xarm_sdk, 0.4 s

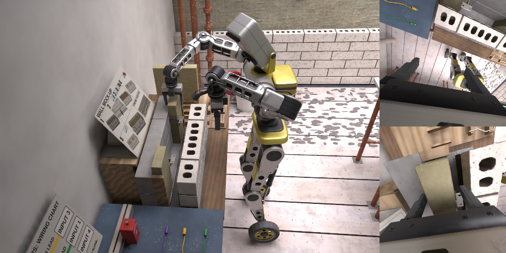R 505 -124 300, 1 -1 -100, -99 11 -1, 80. L 278 337 559, 0 0 -100, 0 -100 0, 110. Base. Camera 319 1407 1470, 5 -75 -66, -100 0 -8
right.set_servo_cartesian([504.6, -124.4, 300.3, -179.5, -0.3, -96.6])
right.set_gripper_position(615)
left.set_servo_cartesian([278.5, 336.7, 558.9, 180.0, -0.1, 0.1])
left.set_gripper_position(850)
base.move(0.0, 0.0, 0.0)

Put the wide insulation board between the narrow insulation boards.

right.set_servo_cartesian([502.9, -124.4, 321.0, -179.5, -0.3, -96.6])
